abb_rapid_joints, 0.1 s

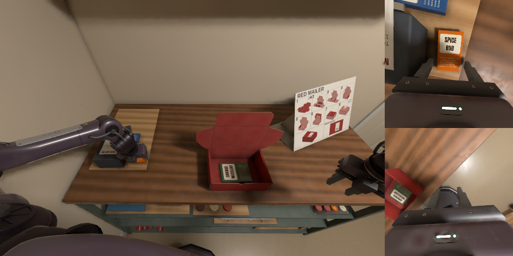R joints 117 74 -119 109 -80 2 -31, 447 -372 1052, 11 0 -99, -42 -91 -5, 41. L joints 40 74 -62 106 -61 -29 -45, 440 379 893, 24 10 -97, 39 -92 0, 78. Torso joints 822. Base. Head 16 47. Camera 132 22 1533, 65 19 -73, 27 -96 0
T_ROB_R: MoveAbsJ [116.7,74.2,-118.7,109.5,-79.7,2.2,-30.9], vmax, fine, tool0;
T_ROB_R: g_MoveTo 40.7;
T_ROB_L: MoveAbsJ [39.8,74.0,-62.2,105.8,-61.4,-28.6,-45.4], vmax, fine, tool0;
T_ROB_L: g_MoveTo 78.2;
Set_torso [822.3];
Set_base [0.0,0.0,0.0];
Set_head [15.9,47.0];

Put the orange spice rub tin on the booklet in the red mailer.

T_ROB_L: MoveAbsJ [39.3,73.8,-62.5,105.2,-60.2,-28.7,-46.1], vmax, fine, tool0;
Set_base [0.0,-0.2,0.0];
Set_head [15.8,47.0];
